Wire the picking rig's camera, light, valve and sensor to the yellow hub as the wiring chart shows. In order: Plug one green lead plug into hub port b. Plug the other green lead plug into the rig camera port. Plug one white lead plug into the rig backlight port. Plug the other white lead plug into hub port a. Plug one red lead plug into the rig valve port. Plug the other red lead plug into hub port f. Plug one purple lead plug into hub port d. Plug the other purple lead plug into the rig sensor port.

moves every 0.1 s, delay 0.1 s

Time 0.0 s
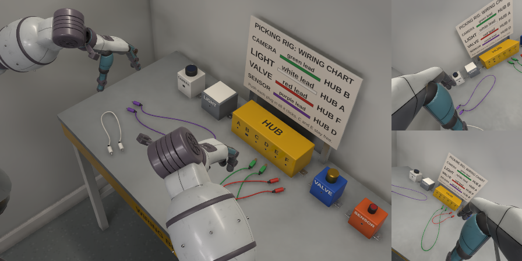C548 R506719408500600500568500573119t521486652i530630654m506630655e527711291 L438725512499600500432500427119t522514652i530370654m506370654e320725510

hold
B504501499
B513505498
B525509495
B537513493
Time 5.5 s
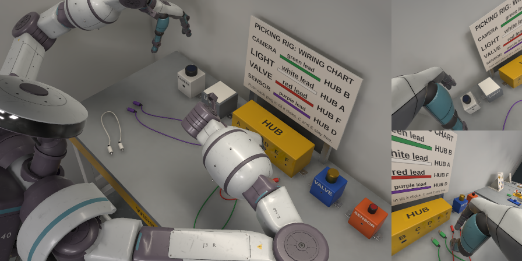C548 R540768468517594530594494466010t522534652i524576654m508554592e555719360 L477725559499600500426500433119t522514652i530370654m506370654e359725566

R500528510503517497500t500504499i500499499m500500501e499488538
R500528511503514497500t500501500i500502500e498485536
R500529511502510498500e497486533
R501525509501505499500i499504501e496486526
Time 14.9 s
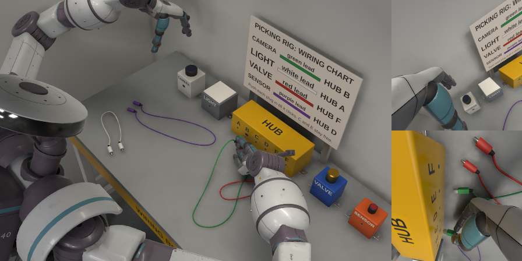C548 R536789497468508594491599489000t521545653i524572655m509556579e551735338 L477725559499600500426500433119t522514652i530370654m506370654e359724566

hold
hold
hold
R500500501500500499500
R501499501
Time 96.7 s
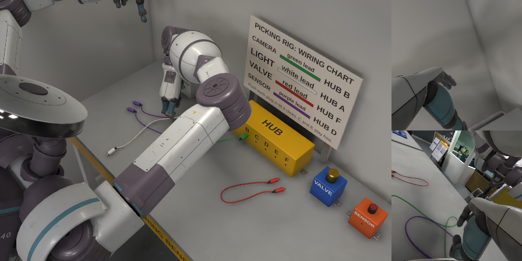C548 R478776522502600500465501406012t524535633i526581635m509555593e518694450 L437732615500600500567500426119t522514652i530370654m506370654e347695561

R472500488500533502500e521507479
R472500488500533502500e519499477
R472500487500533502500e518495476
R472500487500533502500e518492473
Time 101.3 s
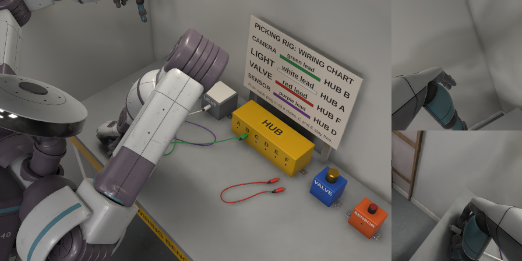C548 R426802497500600501425500566012t524535633i526581634m509555593e500655443 L437732615500600500567500426119t522514652i530370654m506370654e347694561

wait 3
Rt500501500i500499500
Rt500504500i500496500
Rt500505500i500495500
Ri500495500
Ri500495500
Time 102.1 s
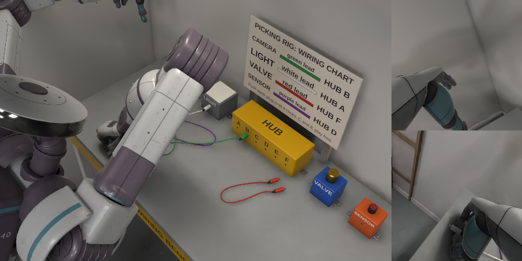C548 R426802497500600500425500566007t524538633i526578635m509555593e500655442 L437732615500600500567500426119t522514652i530370654m506370654e347694561

Ri500495500
Rt500502500i500495500
Rt500503500i500495500
Rt500500499i500499500
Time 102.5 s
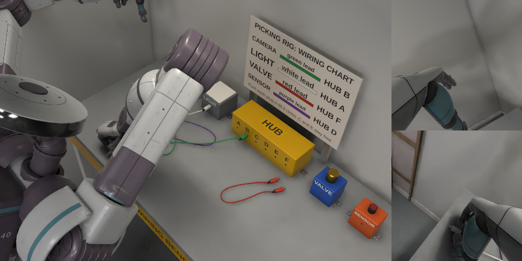C548 R426802497500600500425500566002t524540633i527572635m509555593e500655442 L437732615500600500567500426119t522514652i530370654m506370654e347694561

Rt501503498i501498498m500500498
Rt501506497i501495497m500499496
R500501500t501508497i501493496
R500501500m500500496
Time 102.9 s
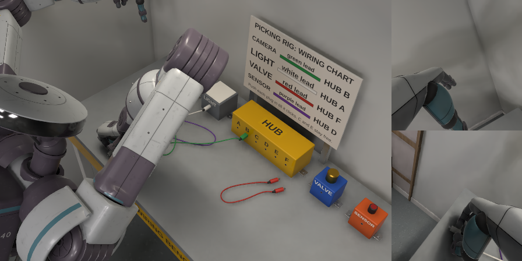C548 R426802497500600500425500566001t524541633i527571635m509555591e500655443 L437732615500600500567500426119t522514652i530370654m506370654e347694561

R500501500t501508497i501493497m500500496
R500501500m500500496
Rm500500496
Rm500500496
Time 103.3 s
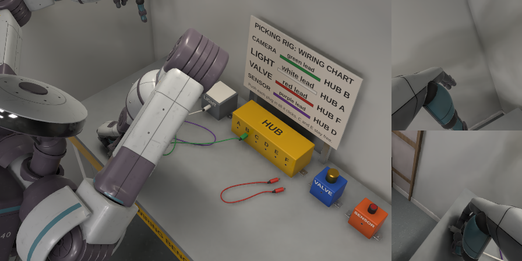C548 R426802497500600500425500566000t524542632i527570635m509554585e500655443 L437732615500600500567500426119t522514652i530370654m506370654e347694561

hold
Rm500500497
hold
Rm500501498
R500499500
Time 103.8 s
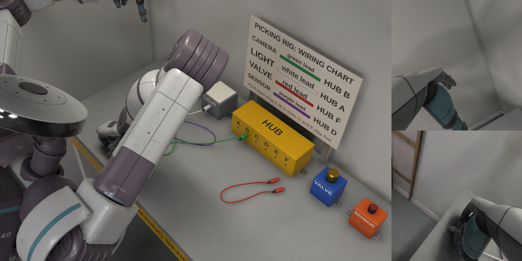C548 R426802497500600500425500566000t524542632i527570635m509554580e500655443 L437732615500600500567500426119t522514652i530370654m506370654e347694561

R500490500
R501478500500498500500
R504468499500490500500
R509464497500480501500
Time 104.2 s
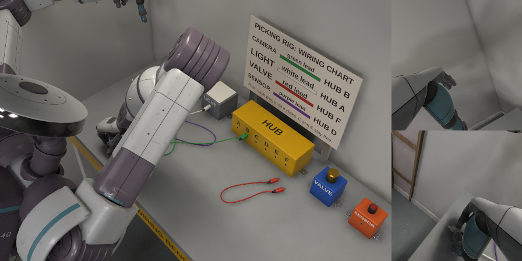C548 R427796497500600500423500564000t524542633i527570635m509555579e500652439 L437732615500600500567500426119t522514652i530370654m506370654e347694561

R517468496500473502500
R523475495500470503500e563547467
R527482495500469503500e560561473
R530486495499469502500e547559481
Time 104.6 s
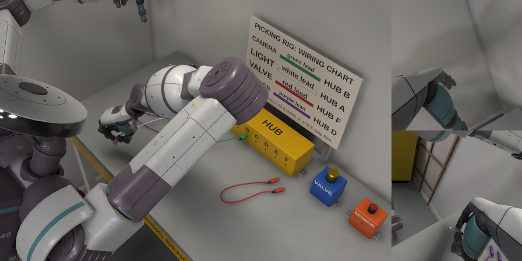C548 R433783495497600501404497529000t524542633i527570635m509555579e520661425 L437732615500600500567500426119t522514652i530370654m506370654e347694561

R531489494499468502500
R531492494499468502500
R531495493498468501500
R531497493498468501500
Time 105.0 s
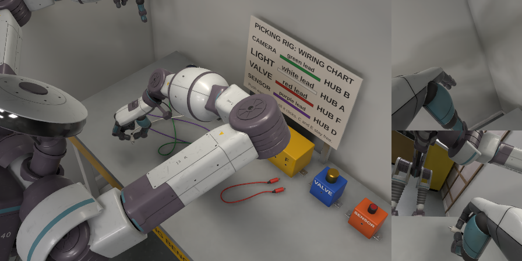C548 R446778493494600500402494482000t524542633i527570635m509555579e536682419 L437732615500600500567500426119t522514652i530370654m506370654e347694561

R531498494497468501500
R531499494497468501500
R531500495497468500500e493507517
R530501495497468500500e491503518
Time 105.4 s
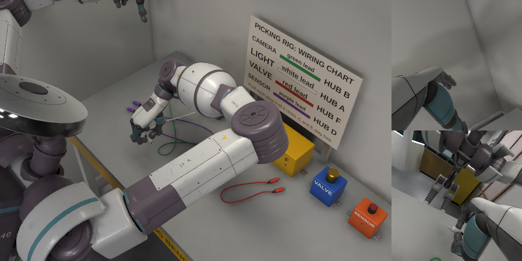C548 R460777489492600495421491440000t524542633i527570635m509555579e538691422 L437732615500600500567500426119t522514652i530370654m506370654e347694561

R530502495497468499500e488497519
R531503496498467499500e487493518
R531504497498467499500e489496516
R530504497497468499500e491499514
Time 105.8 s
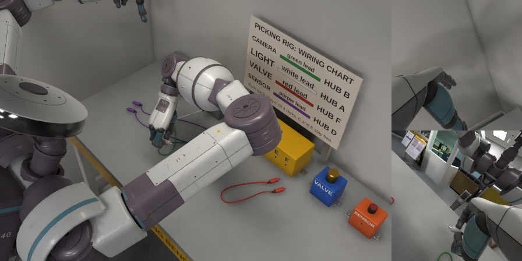C548 R473778487495599490457489411000t524542633i527570635m509555579e534691428 L437732615500600500567500426119t522514652i530370654m506370654e347695561

R530506498497468498500e492501513
R530507499498468498500e494502510
R529509499498468498500e495499507
R529510500498468498500e491490508
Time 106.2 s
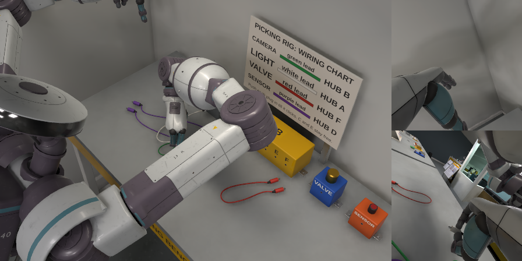C548 R485780487500599486496486401000t524542633i527570635m509555579e532692432 L437732615500600500567500426119t522514652i530370654m506370654e347694561

R527510501498469497500e486477508
R525510501498471497500e487477506
R521509502499474498500e493486502
R518508502499478498500e498493499
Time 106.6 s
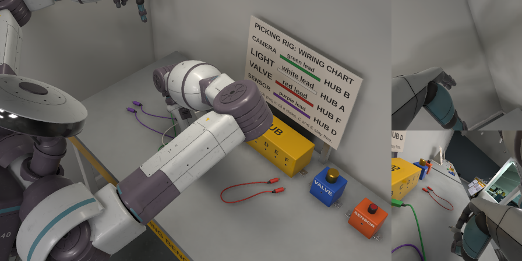C548 R499785487509598485543482411000t524542633i527570635m509555579e528685434 L437732615500600500567500426119t522514652i530370654m506370654e347694561

R515507501500483498500e500497498
R511506501500488499500e501497497
R506504500500493499500
R502501500
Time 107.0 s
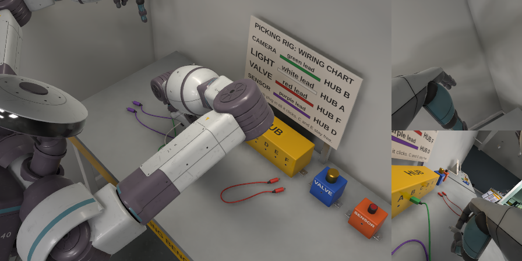C548 R505787487513598486561481423000t524542633i527570635m509555579e528684433 L437732615500600500567500426119t522514652i530370654m506370654e347694561

hold
hold
hold
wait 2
R508500507
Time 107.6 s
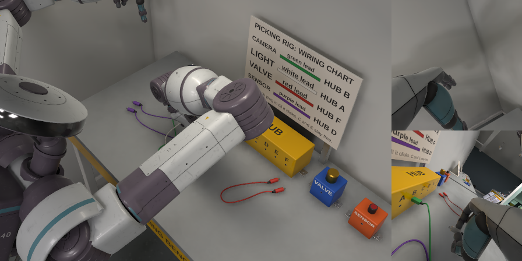C548 R505787487514598487562481424000t524542633i527570635m509555579e528683433 L437732615500600500567500426119t522514652i530370654m506370654e347694561

R518500515500501500500
R527501523
R532501528500501500500
R534502529500502500500t502508497m500501499
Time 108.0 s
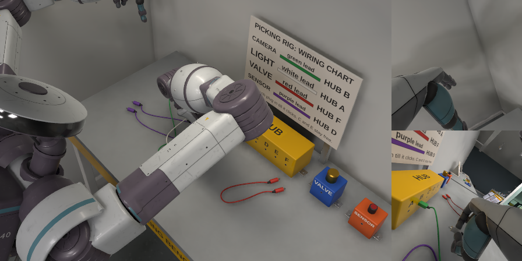C548 R510787492514598486561481423000t524542633i527570635m509555579e528685434 L437732615500600500567500426119t522514652i530370654m506370654e347694561

R532505527e496509510
R526510523
R520511519501500499500
R515509514t501508497i501492496
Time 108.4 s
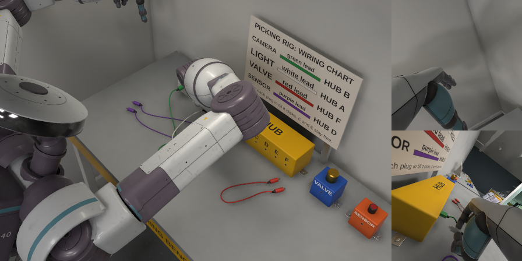C548 R524790505513598485560481422000t524542633i527570635m509556578e527690439 L437732615500600500567500426119t522514652i530370654m506370654e347694561

R512504510
R507502505
hold
R501501499500500500500
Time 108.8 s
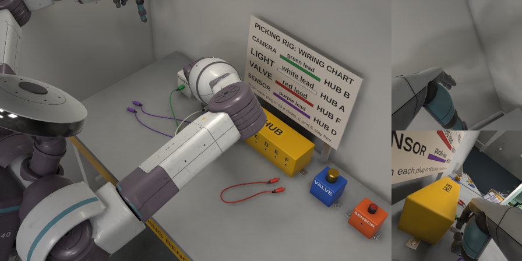C548 R529792509513598486559481422000t524542633i527569635m509556578e526693441 L437732615500600500567500426119t522514652i530370654m506370654e347694561

R501500499
hold
hold
R501500500
R502500500
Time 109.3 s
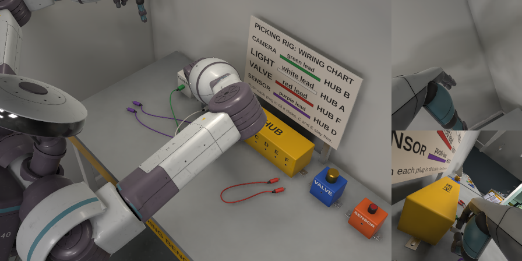C548 R529792509513598485559480422000t524542633i527569635m509556578e526693441 L437732615500600500567500426119t522514652i530370654m506370654e347694561

R503501501
R503501502
R503500502
R503500502
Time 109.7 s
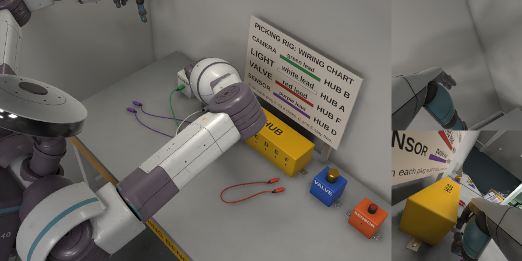C548 R530792510513598485559480422000t524542633i527570635m509556578e526694441 L437732615500600500567500426119t522514652i530370654m506370654e347694561

R503500502
R503500503
R503501503
R503501503
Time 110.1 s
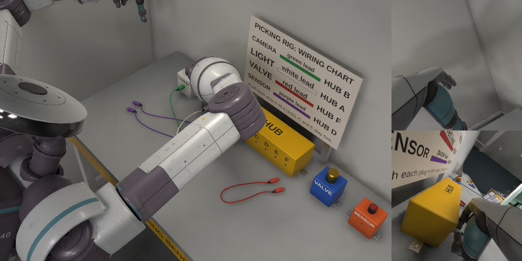C548 R531792510513598486559481422000t523543633i527570635m509556578e525694441 L437732615500600500567500426119t522514652i530370654m506370654e347694561

R500501500
hold
hold
hold
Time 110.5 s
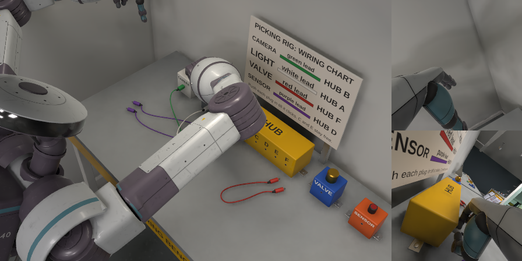C548 R531792510513598486559480422000t523543633i527570635m509556578e525694441 L437732615500600500567500426119t522514652i530370654m506370654e347694561

hold
hold
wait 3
Rt503513494i503487493m500500501
R501501501t503517492i503484491
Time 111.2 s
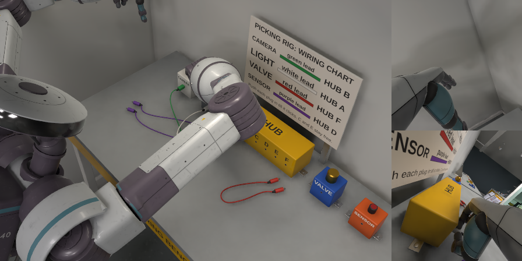C548 R531792510513598486559480422000t523543633i527570635m509556578e525694442 L437732615500600500567500426119t522514652i530370654m506370654e347694561

Rt503517492i503483490
R502501502t503517492
R502501501500500501500
R500502500m500500499
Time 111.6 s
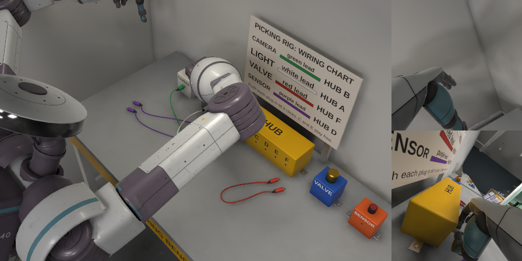C548 R531792510514598486559480422000t523544632i529570635m509556579e525694442 L437732615500600500567500426119t522514652i530370654m506370654e347694561

hold
R500501501
R501501502
R501501502
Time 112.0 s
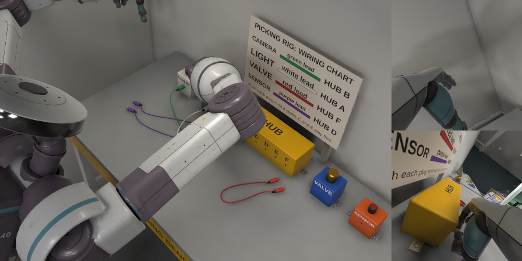C548 R531792511513598486559481421000t523544632i528570636m509556578e525694442 L437732615500600500567500426119t522514652i530370654m506370654e347694561

R502500502
R501501502
R500500501
hold
R501500501
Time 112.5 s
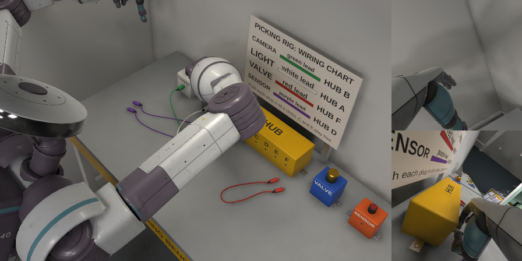C548 R531792511513598486559481421000t523544632i528570636m509556578e525694442 L437732615500600500567500426119t522514652i530370654m506370654e347694561

R502500501
hold
R502500502
hold
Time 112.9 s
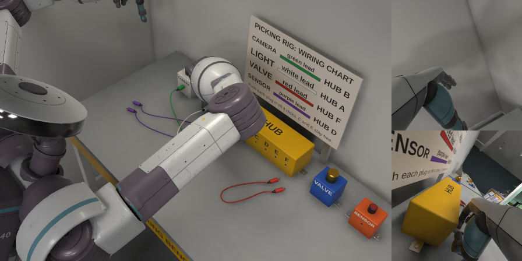C548 R531792511513598486559481421000t523544633i528570636m509556578e526694441 L437732615500600500567500426119t522514652i530370654m506370654e347694561

R503500503
hold
R503501503501500501500
R503501503
R503500503501500500500
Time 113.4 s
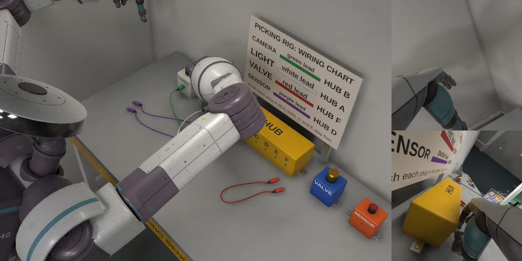C548 R531792511512598486559481421000t523544633i528570636m509556578e526694441 L437732615500600500567500426119t522514652i530370654m506370654e347694561

R504500503
R504501504501501500500
R504501504
R504501504501501500500
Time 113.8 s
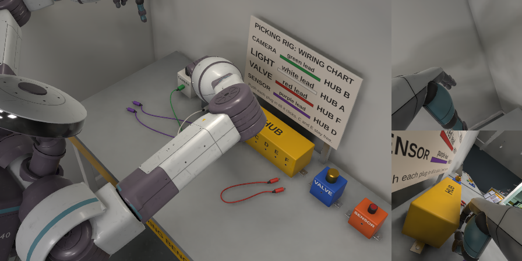C548 R532791511513598487558482420000t522544633i528570636m509556578e526694441 L437732615500600500567500426119t522514652i530370654m506370654e347694561

R504500504501501499500
R505500504
R505500504501500499500
R505500504502501499500
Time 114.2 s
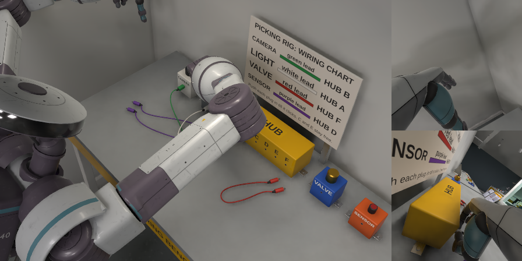C548 R532791511514598488556482419000t521544633i528570636m509556578e526694441 L437732615500600500567500426119t522514652i530370654m506370654e347694561

hold
R504501504501500499500t506517491i503482489
R504501504502500499500
R504500504502500499500
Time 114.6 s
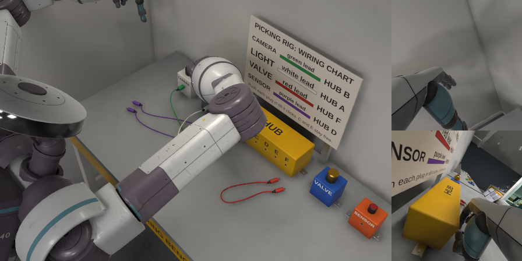C548 R532791512515598490555483419000t520544633i528570636m509556578e526694441 L437732615500600500567500426119t522514652i530370654m506370654e347694561

hold
R504500504501500499500
hold
R504500504501499499500
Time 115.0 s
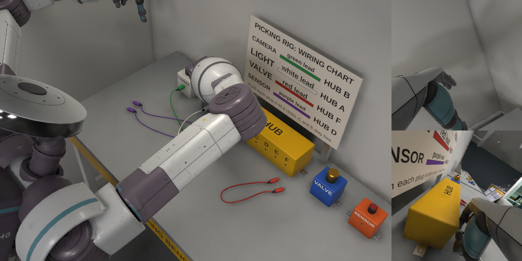C548 R532791512517598492555484418000t520545633i527570636m509556578e526694441 L437732615500600500567500426119t522514652i530370654m506370654e347694561

R504500503
R504500503
R504500503501500499500
R504500504
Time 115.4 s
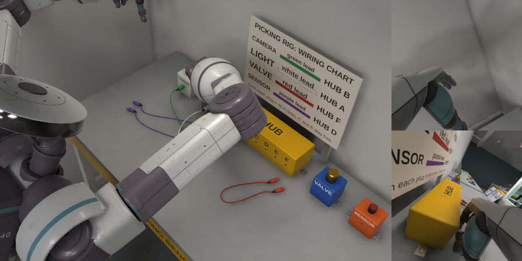C548 R533791512518598493555484418000t520544633i527570636m509556578e526693441 L437732615500600500567500426119t522514652i530370654m506370654e347694561

R505500504
R505500504501501500500
hold
R505500504500501499500
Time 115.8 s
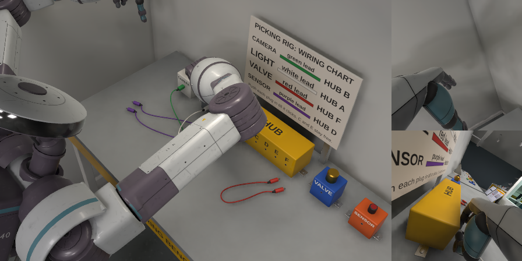C548 R533792513519598493555484418000t520544633i527570636m509556578e526694441 L437732615500600500567500426119t522514652i530370654m506370654e347694561

R501501501500500500500
hold
hold
hold
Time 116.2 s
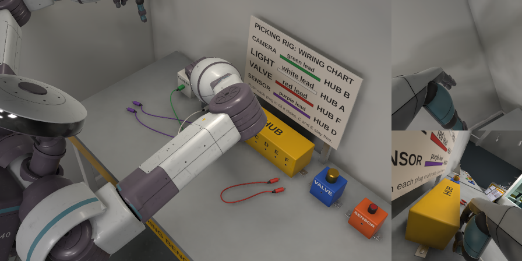C548 R533792513520598494554484417000t521544633i527570636m509556578e526694441 L437732615500600500567500426119t522514652i530370654m506370654e347694561

hold
hold
R501501500
R500501499
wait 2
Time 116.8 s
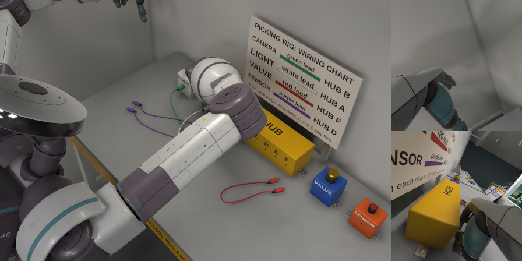C548 R533792512520598494554484417000t521544633i527570636m509556578e526694441 L437732615500600500567500426119t522514652i530370654m506370654e347694561

hold
Rt505515492i504484490m500499501
R500500500t503506497i501495495m500499506
Rt503495500i500507499m500498512
Rt503492501i499511500m500500510
Rt502491501i498512500m500500508
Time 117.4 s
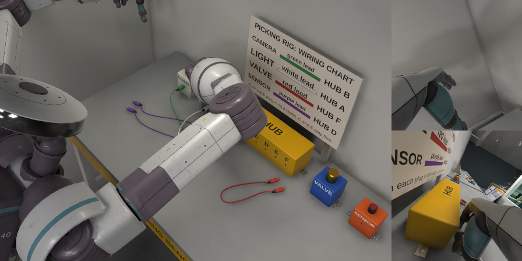C548 R533792512519598493554484417000t522543632i527571635m509554585e526694441 L437732615500600500567500426119t522514652i530370654m506370654e347694561

Ri498510501
Rt500498500i499508501
hold
Rt500501500i499504501
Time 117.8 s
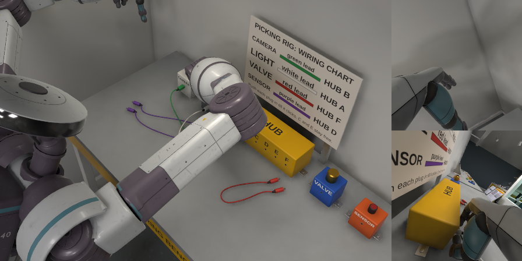C548 R533792513519598494554484418013t524534633i526582634m509554593e526693441 L437732615500600500567500426119t522514652i530370654m506370654e347694561

hold
R499495497
R495486494i499502502
R488476487
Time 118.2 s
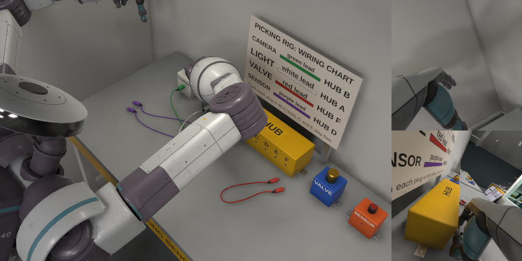C548 R532790512519598493554484417014t524535633i525584635m509554593e526693440 L437732615500600500567500426119t522514652i530370654m506370654e347694561

R480469480i500498500
R484471469501502503500i501496499
R498479459503504505500e520480457
R516488452504505507500e527487445
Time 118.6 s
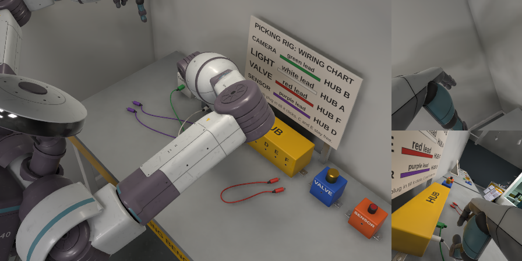C548 R526778502517598495553487416012t524535633i526582636m509554593e529684432 L437732615500600500567500426119t522514652i530370654m506370654e347694561

R528496452505505508500e529494439
R534501454505505508500e527500439
R536504456505506508500e524504439
R536506458506506507500e521508439
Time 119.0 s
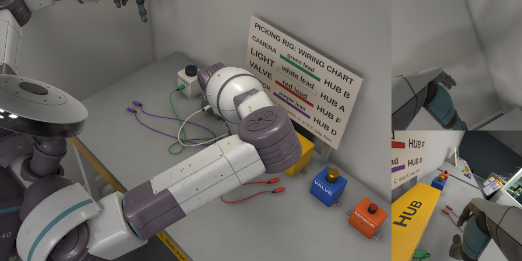C548 R536777484508600502549497413012t524535633i526581635m509554593e540681408 L437732615500600500567500426119t522514652i530370654m506370654e347694561

R536509459506505507500e518511440
R535514460506505506500e515515443
R533520462506505506500e512518448
R528524467505504505500e509519457
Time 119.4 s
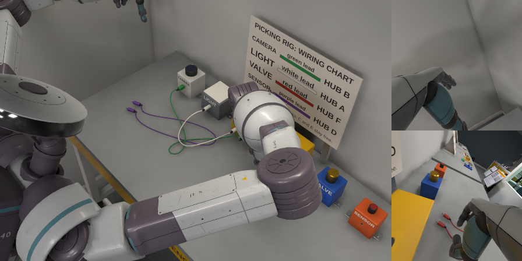C548 R552782465497599512540512409012t524535633i526581635m509554593e549685382 L437732615500600500567500426119t522514652i530370654m506370654e347694561

R521524475503503503500e506516469
R515522483502502501500e503511483
R510518489e502508490
R506511493
